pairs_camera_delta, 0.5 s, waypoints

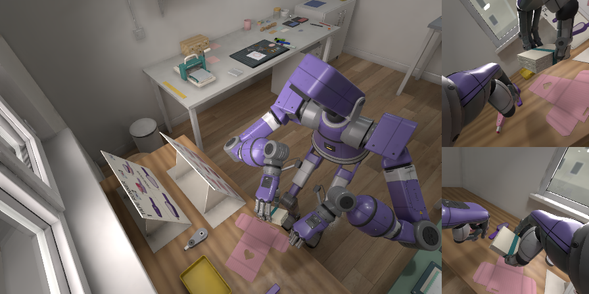R 183 235 866, 19 89 42, -60 44 -67, 49, tips 15 10 124, 21 75 125, 4 75 125, -13 75 121. L 252 328 845, -21 79 58, 83 -17 53, 0, tips 23 -46 81, 17 -51 125, 6 -44 75, -10 -40 67. Base. Camera 1001, -9 -68 -73

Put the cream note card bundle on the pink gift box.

R: position x=-7 y=+37 z=+31 rotation rx=+1.3 ry=+0.1 rz=-2.8 grip=-15 thumb thumb_x=+1 thumb_y=+26 thumb_z=-4 index index_x=-1 index_y=-16 index_z=-3 middle middle_x=+0 middle_y=-8 middle_z=-2 ring ring_x=+0 ring_y=-1 ring_z=+0 | L: position x=+0 y=+0 z=+0 thumb thumb_x=-1 thumb_y=+2 thumb_z=-1 index index_x=+0 index_y=+4 index_z=-1 middle middle_x=+0 middle_y=+0 middle_z=-1 ring ring_x=+0 ring_y=+0 ring_z=-1 | base forward=+0 left=+0 turn_left=+0.0
